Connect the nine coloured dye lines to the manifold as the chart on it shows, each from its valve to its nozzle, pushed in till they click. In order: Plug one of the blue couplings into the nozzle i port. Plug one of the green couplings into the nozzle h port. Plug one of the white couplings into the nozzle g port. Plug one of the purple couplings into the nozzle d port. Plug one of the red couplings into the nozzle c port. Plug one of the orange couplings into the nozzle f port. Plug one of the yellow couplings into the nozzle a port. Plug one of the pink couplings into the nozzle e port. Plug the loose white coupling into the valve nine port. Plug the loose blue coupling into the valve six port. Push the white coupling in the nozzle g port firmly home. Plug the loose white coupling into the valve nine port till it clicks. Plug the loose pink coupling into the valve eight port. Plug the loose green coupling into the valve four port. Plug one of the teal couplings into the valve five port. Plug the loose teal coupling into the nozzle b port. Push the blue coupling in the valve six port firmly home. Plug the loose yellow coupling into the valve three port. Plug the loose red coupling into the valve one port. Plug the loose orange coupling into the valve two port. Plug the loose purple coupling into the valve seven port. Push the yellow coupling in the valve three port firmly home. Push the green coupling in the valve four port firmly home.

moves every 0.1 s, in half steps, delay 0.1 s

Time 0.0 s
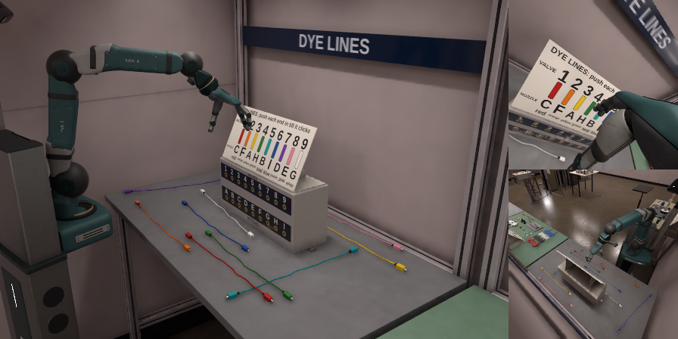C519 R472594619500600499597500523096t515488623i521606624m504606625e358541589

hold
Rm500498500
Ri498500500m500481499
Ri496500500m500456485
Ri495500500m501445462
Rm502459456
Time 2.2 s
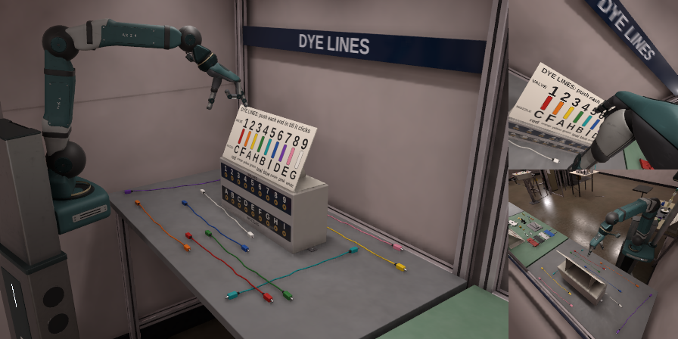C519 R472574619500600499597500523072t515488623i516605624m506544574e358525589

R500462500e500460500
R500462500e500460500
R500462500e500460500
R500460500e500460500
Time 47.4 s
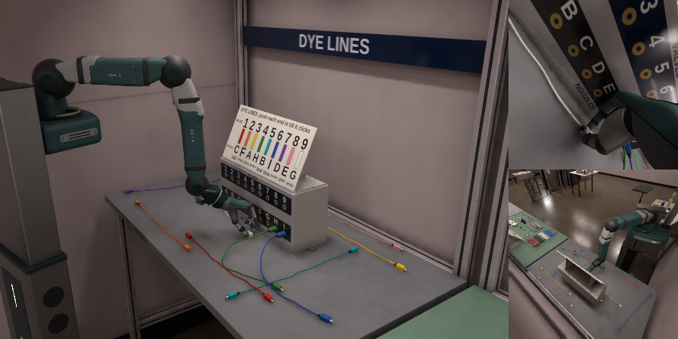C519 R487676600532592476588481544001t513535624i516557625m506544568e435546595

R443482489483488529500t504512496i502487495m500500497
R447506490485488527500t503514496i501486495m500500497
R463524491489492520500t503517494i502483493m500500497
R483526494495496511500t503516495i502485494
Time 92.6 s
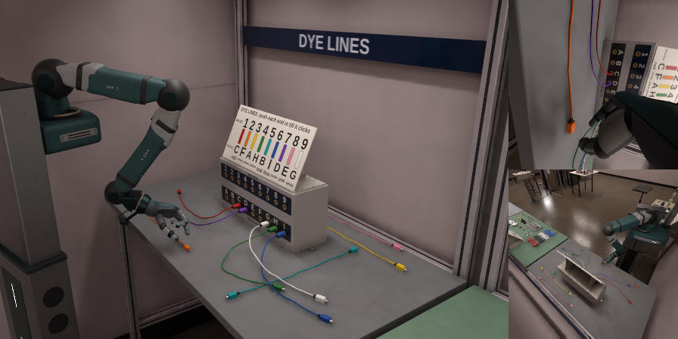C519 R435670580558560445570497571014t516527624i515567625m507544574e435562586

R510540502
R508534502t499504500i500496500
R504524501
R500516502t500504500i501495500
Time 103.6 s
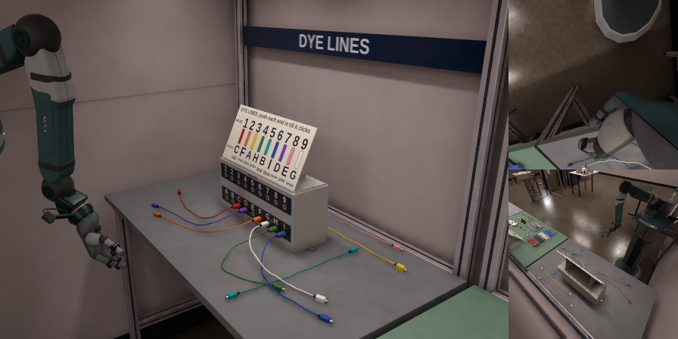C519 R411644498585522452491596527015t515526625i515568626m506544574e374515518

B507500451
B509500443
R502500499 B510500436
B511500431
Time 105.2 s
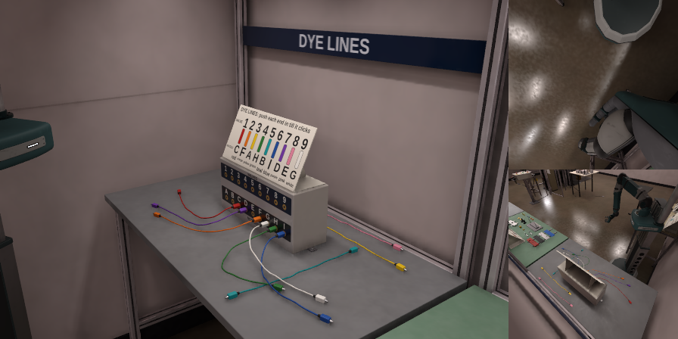C519 R362644419526522406512596526015t515526625i515568626m506544574e350516460

B503500479
R502500501 B502500490
B504500502
B510500512
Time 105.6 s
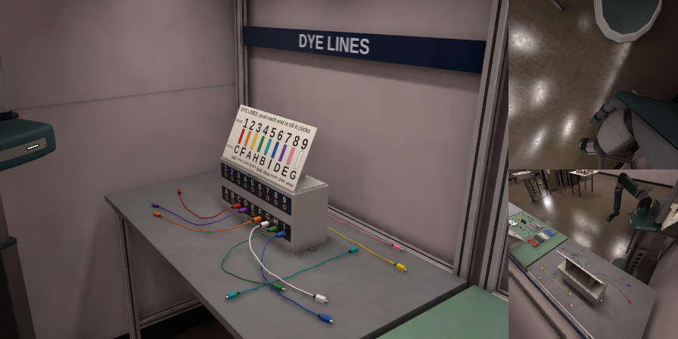C519 R357644416521522405514596525015t515526625i515568626m506544574e346516456

B519500520
B529501527
R504500500 B538501535
R504500500 B545502541
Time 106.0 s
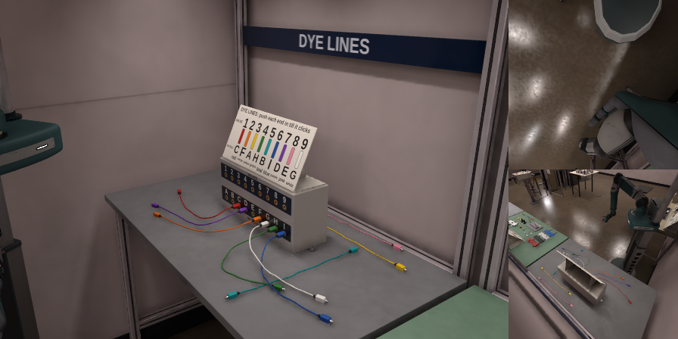C519 R374644416528522407512596526015t515526625i515568626m506544574e358516455

B552502548
B558503554
B562503559
B565504562
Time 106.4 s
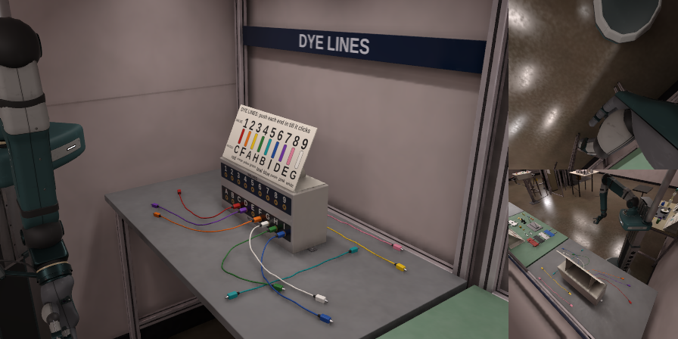C519 R414644419543522412508596528015t515526625i515568626m506544574e390516455

B567504564
B568504564
R501500501 B567504564
R501500502500498500500 B565504563
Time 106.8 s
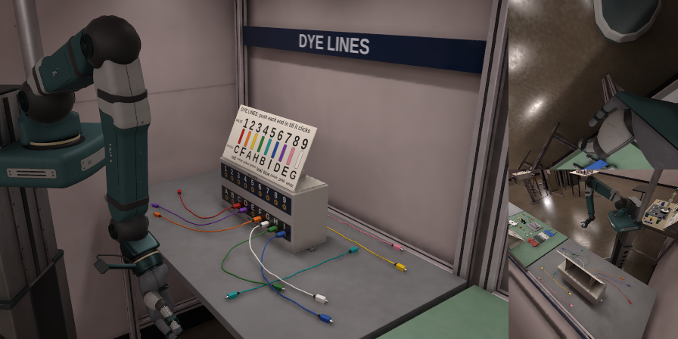C519 R463644431559522422502596529015t515526625i515568626m506544574e431516462

B561504559
R497498502500500500500 B557503554
B551503547
B544502542
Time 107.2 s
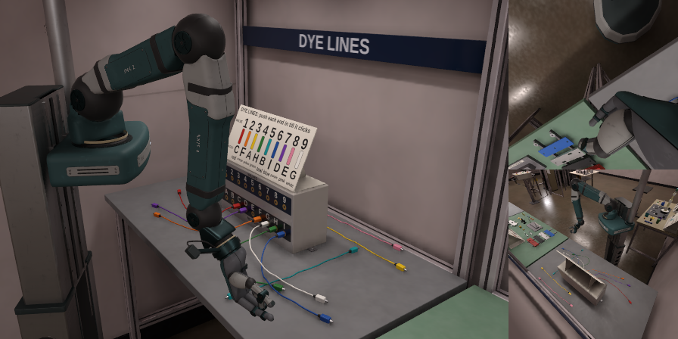C519 R503644451572522434497596528015t515526625i515568626m506544574e468515476

B536502534
B528501526
R497498499 B519501516
B509501508
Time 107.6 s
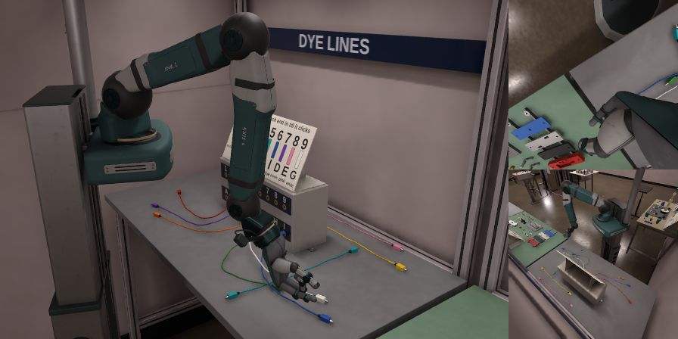C519 R524644464578522442494596528015t515526625i515568626m506544574e489515488

hold
hold
R498500501
hold
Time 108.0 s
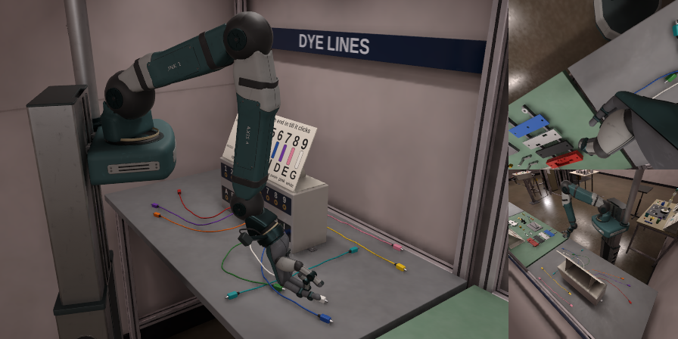C519 R525644465579522442494596528015t515526625i515568626m506544574e491515489

hold
hold
hold
B500500500 E503501
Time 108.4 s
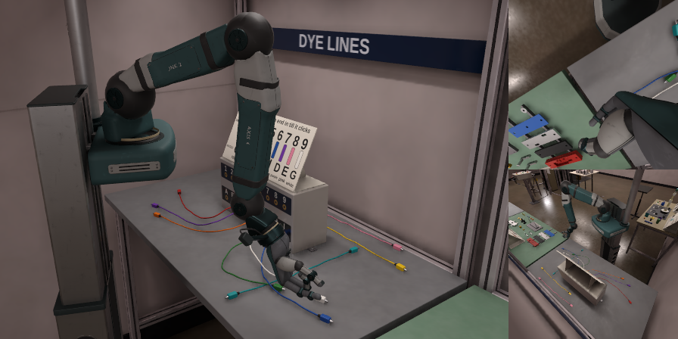C519 R526644465579522442494596528015t515526625i515568626m506544574e491515489

E519504
E548509
E582515
E611521
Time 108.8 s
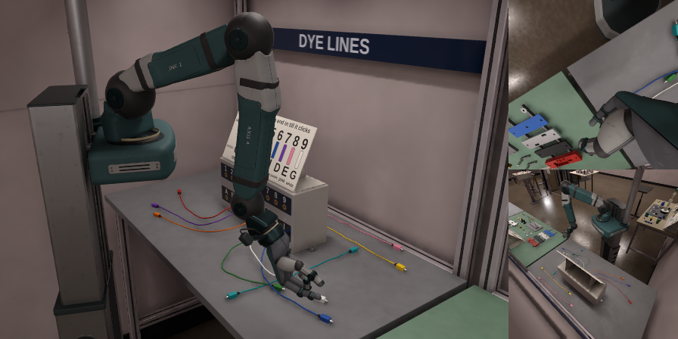C519 R526644465579522442494596528015t515526625i515568626m506544574e491515489

E628525
E632526
E621523
E596518
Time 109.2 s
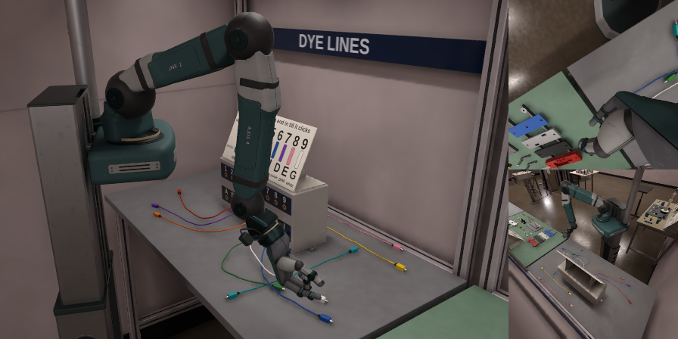C519 R526644465579522442494596528015t515526625i515568626m506544574e491515489

E561512
hold
hold
hold
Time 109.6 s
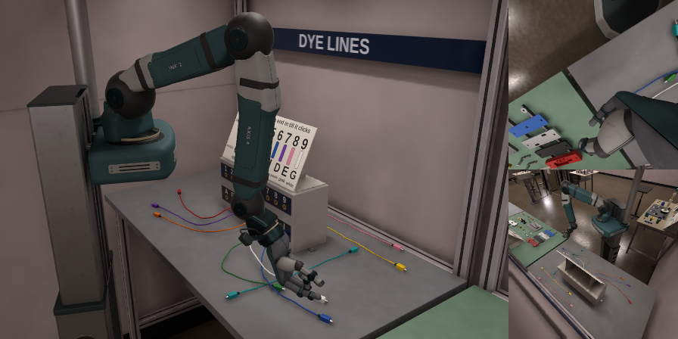C519 R526644465579522442494596528015t515526625i515568626m506544574e491515489

hold
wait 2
R513502517500494500500
R529506536500490500500
R546510556504488498500
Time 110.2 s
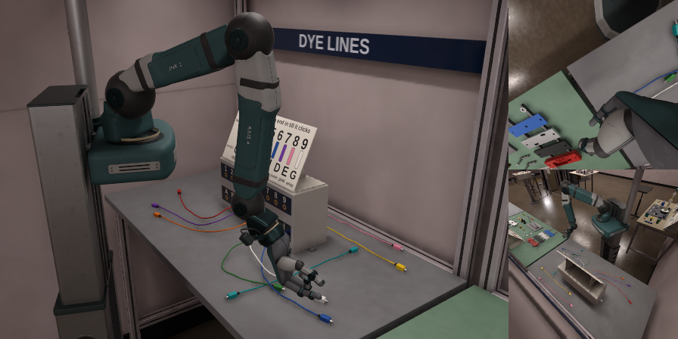C519 R527644467580522444493596528015t515526625i515568626m506544574e492516490

R557514572509490493500
R567518582520502486500
R574520591533512480500
R575520596541520475500
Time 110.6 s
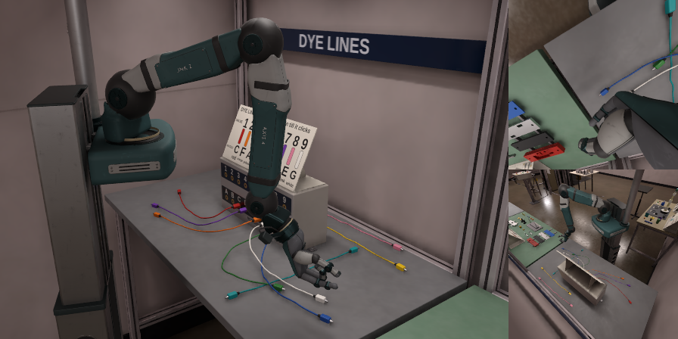C519 R539647481583521449497594535015t515526625i515568626m506544574e498519501

R574518598548524475500
R574518598551524477500
R577516598554524481500
R575516596557526483500
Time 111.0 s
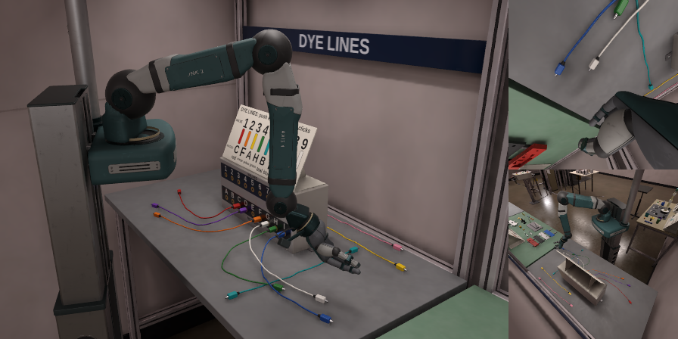C519 R555651501578525443522575562015t515526625i515568626m506544574e503526515

R574516598557526483500
R572516597558524486500
R572516594558524488500
R571516592560524489500
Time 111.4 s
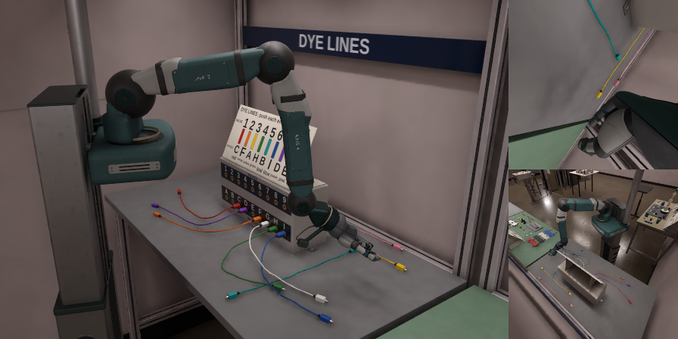C519 R571656520571541442543540581015t515526625i515568626m506544574e505533527

R571516592557520490500
R569524591545512495500
R564536583533506496500
R546546560518502497500
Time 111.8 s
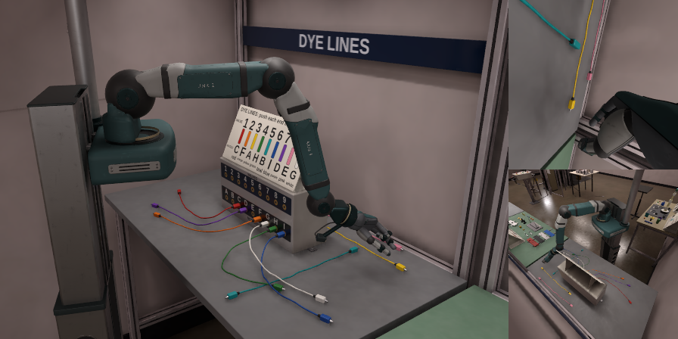C519 R587661539566559452557503582015t515526625i515568626m506544574e505544535

R522550537505498499500
R509532517
hold
hold
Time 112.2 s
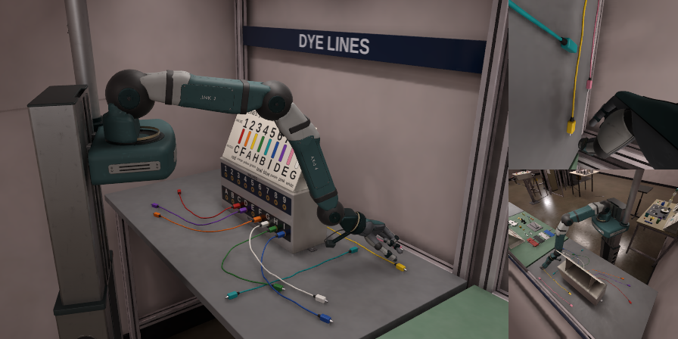C519 R593670548566561457557497582015t515526625i515568626m506544574e505557538

hold
hold
hold
R507518504502502504500
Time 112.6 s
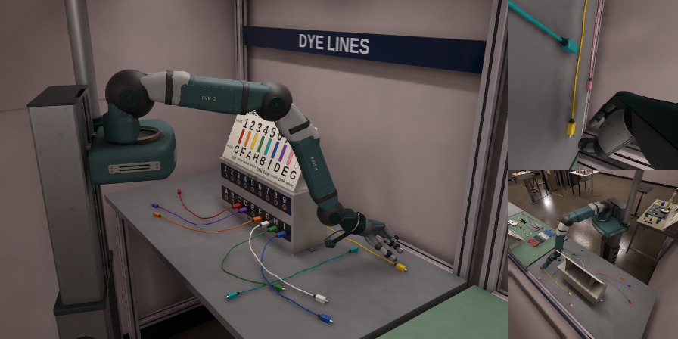C519 R593670548566561457557496582015t515526625i515568626m506544574e505557539

R512534507504502509500
R510536506502502508500
R505530503501502505500t500506500i501494500
R501522503
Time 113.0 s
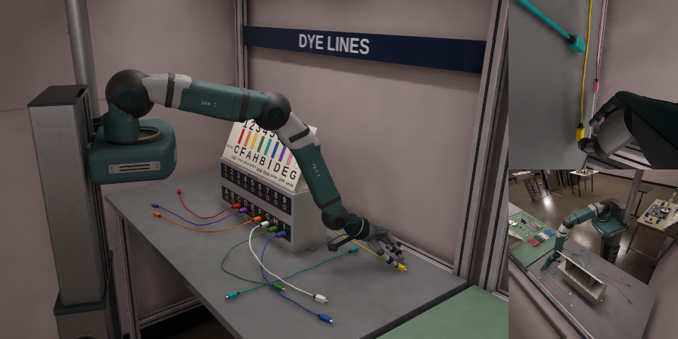C519 R595677549562565457558498581015t515526625i515568626m506544574e504563539

R501516503t500506500i501494500
R501508503500500500500t499506500i500494500
Rt499505500i500494500
hold
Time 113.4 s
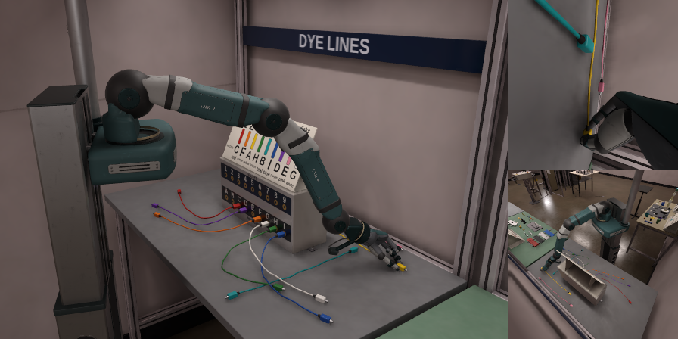C519 R596679549562566457558498581005t515533625i516561626m506544574e503567539

Rt502511496i502489496m500500499
Rt503522491i504479491m500500497
Rt504530486i505472486
Rm500500497
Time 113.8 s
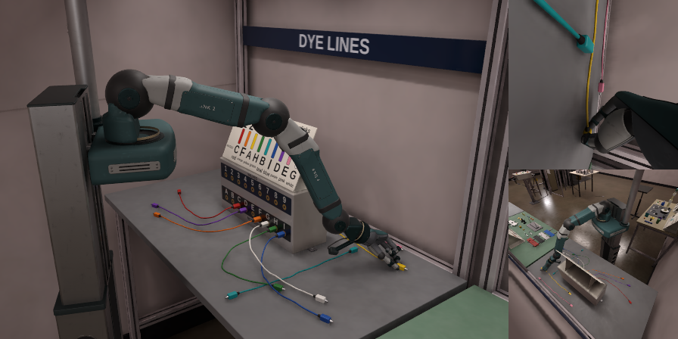C519 R596679549562566457558498581001t515535624i517558625m506544572e503567539

Rt504529487i504472486m500500497
Rt506529487m500500497
Rm500500497
hold
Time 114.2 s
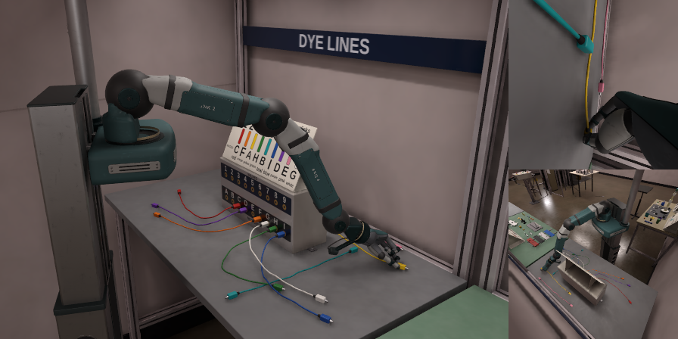C519 R596679550562566457558498581000t512536624i517558625m506544569e503567539

R498478499t508529487m500500497
R499446497
R499414495500500504500
R497394489498502508500m500500497
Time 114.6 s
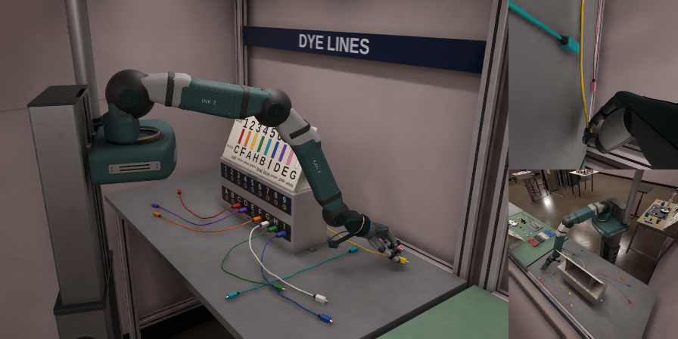C519 R595672549562566457558498581000t513536624i517558625m506544566e504561539

R496382484498502508500
R494378480499504509500
R483380474499504509500
R473382467498504508500
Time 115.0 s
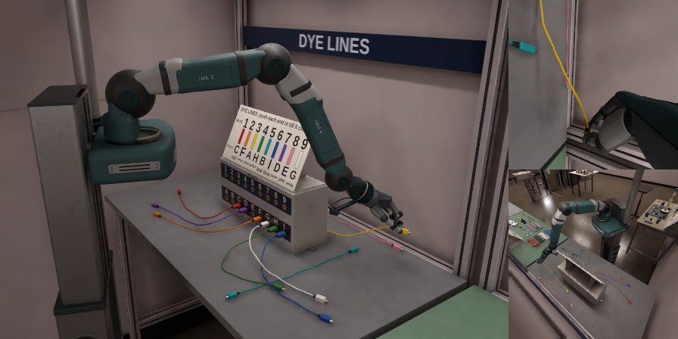C519 R594646546557569456559502580000t513536624i517558625m507544563e504534538

R459388459499506506500
R448396455499506506500t509529487m500501499
R439404450498506508500
R434408444499508509500
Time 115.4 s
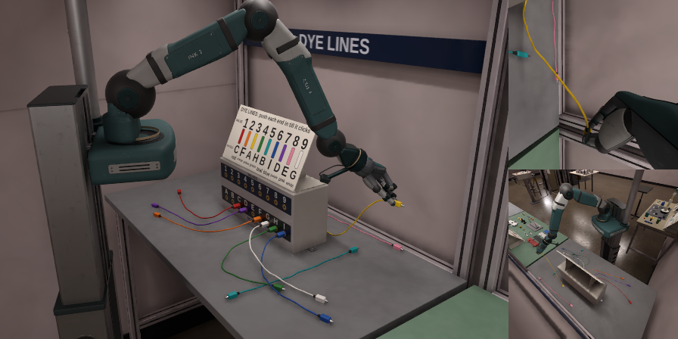C519 R583622538553571453562506578001t514535624i517558625m507545563e496509534

R430414442499510509500
R425420439498510511500
R420424438497510512500
R421426438497510512500
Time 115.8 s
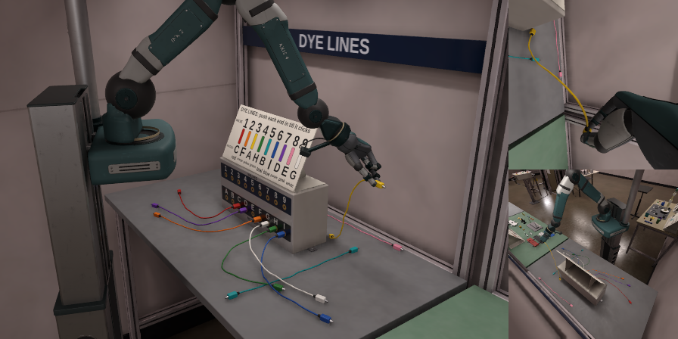C519 R567604526545574449566511574001t517535624i517558625m507545562e481488528

R420426438499512513500
R420426435498512515500
R419426437500512516500
R417426441500514516500
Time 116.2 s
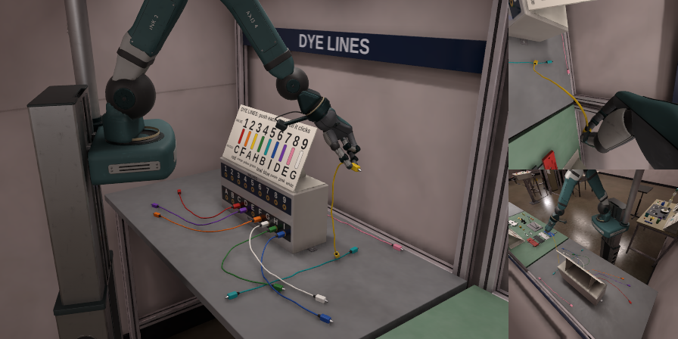C519 R549588514534577445570518569001t517535624i517558625m507545562e460473523

R410428455500510516500
R404430477499506518500
R406438513500496519500
R412452550500486516500t503530487i505473487
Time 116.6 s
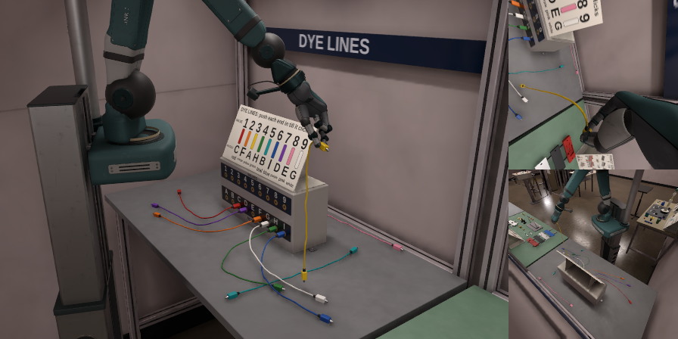C519 R529573508522580444571526565001t518535624i517558625m507545562e435465523

R425470578500476516500
R438486598500470516500
R447496611500464516500
R452498618498460515500
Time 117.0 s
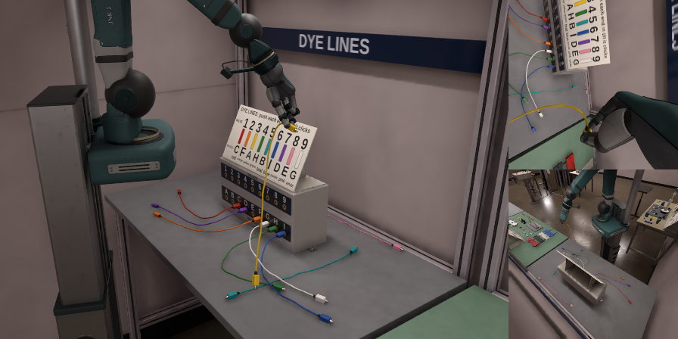C519 R513567526524582447554534577001t517535624i516558625m507545562e416464524

R450500622498458515500
R446500624497458512500
R445500623498458511500
R440500623497456510500
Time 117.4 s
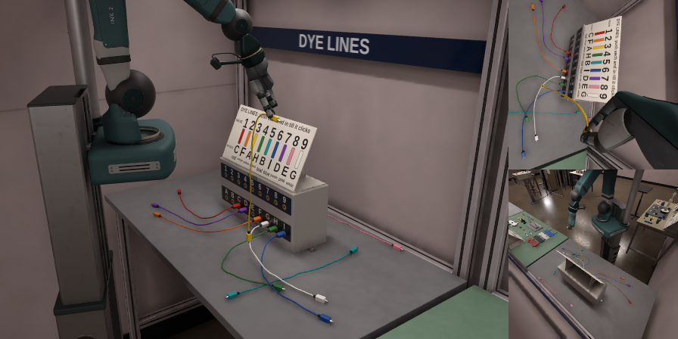C519 R503567550533583454524540588001t517535624i516558625m507545562e413464521

R437500623498456508500
R434500621496456507500
R431500619497458505500
R428500620498458503500t502529487
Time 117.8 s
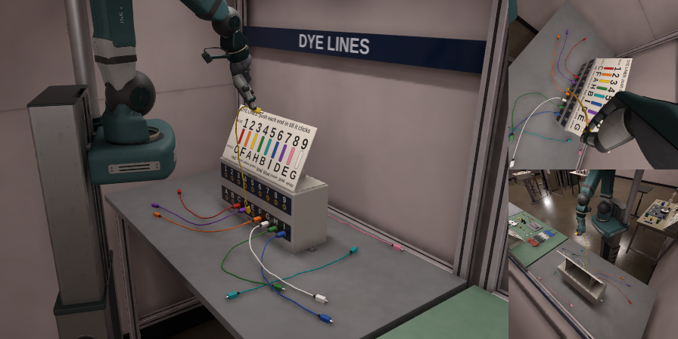C519 R491567575542583463492544590001t517535624i516558625m507545562e416464520

R425500616498460503500
R422500614499462502500
R420500613500462500500
R419500612500464500500
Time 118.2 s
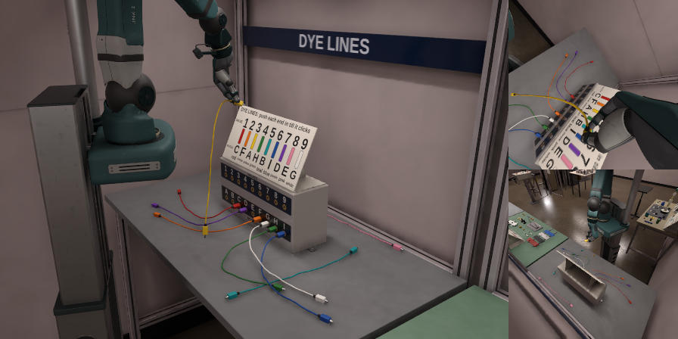C519 R477567598550583475466545582001t516535624i516558625m507545562e422464525

R418500609502466501500
R417500607503468499500
R417500607505470499500
R417500604505472499500
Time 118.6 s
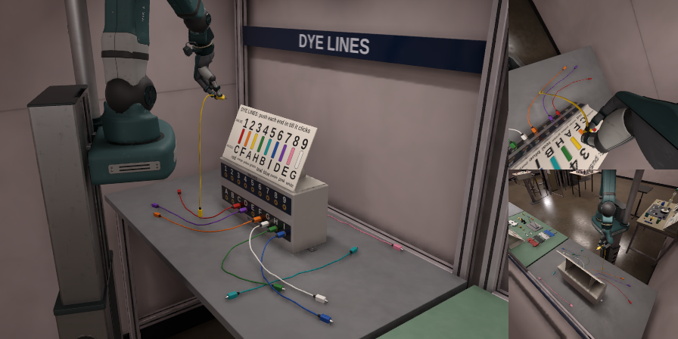C519 R462567622555583489447545572001t516535624i516558625m507545562e425464536

R417500604507474500500
R419498603508476498500
R419498603510476499500
R419500603510478499500
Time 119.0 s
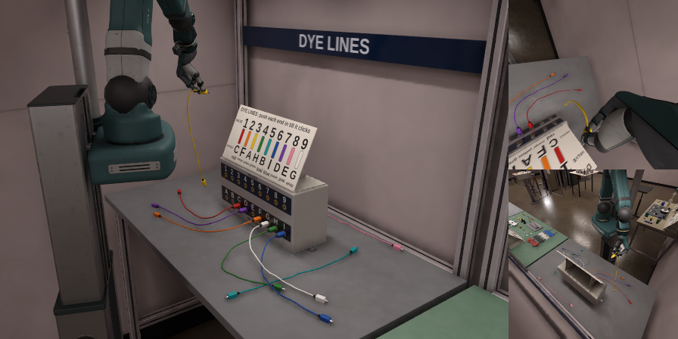C519 R446567644557582503435543562001t516535624i516558625m507545562e425467549

R420500601512480500500
R420500601513482498500
R422500602513482498500
R422500602513484498500
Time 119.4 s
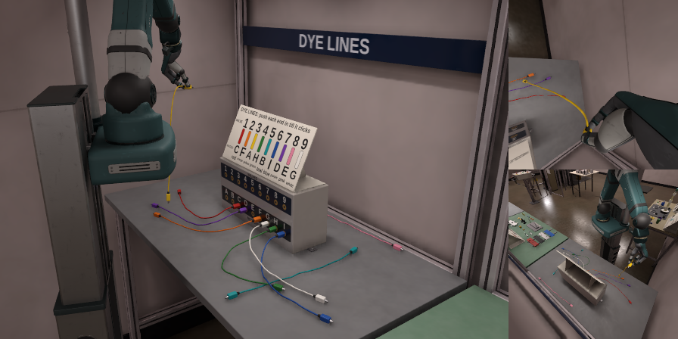C519 R430567667556581517426539555001t516535624i516558625m507545562e422473563

R422500602513486501500
R423500601513486501500
R424500599514486499500
R425500602516488500500
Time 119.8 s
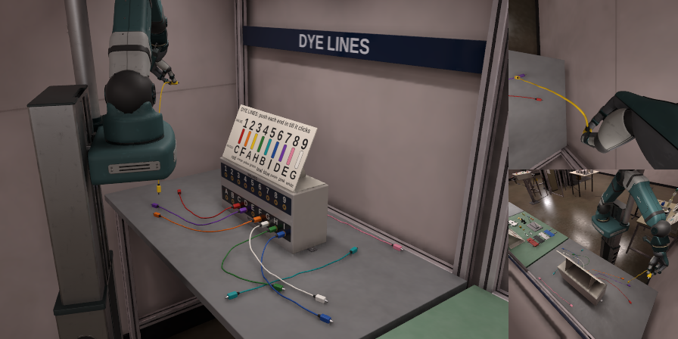C519 R414566689554579530421535550001t516535624i516558625m507545562e417482577

R425500602515488502500
R427502598513490501500
R444522578513492501500
R463546550513494501500
